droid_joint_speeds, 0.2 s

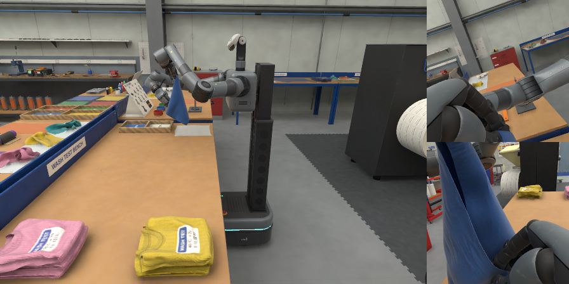R joints 66 28 -37 71 121 -101 -19, 502 16 239, -70 2 -72, -5 100 8, 0, tips 14 46 121, 24 57 125, 6 57 124, -13 52 121. L joints 67 62 -28 105 134 -76 -13, 467 42 416, -31 -36 -88, -15 93 -33, 0, tips 14 -50 119, 24 -53 124, 6 -55 125, -13 -49 121. Torso joints 650. Base. Camera 299 1761 606, -4 -94 -35, -100 4 1

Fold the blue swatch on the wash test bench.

[-0.22, 0.31, 0.05, 0.63, -0.14, 0.46, 0.35, 1.00, 0.000, 0.000, 0.000, 0.000, 0.000, 0.000, 0.000, 0.000, 0.000, 0.000, 0.000, 0.000, -0.16, 0.24, 0.08, 0.14, -0.07, 0.14, 0.09, 1.00, 0.000, 0.000, 0.000, 0.000, 0.000, 0.000, 0.000, 0.000, 0.000, 0.000, 0.000, 0.000, 0.000, 0.000, 0.000, 0.00]
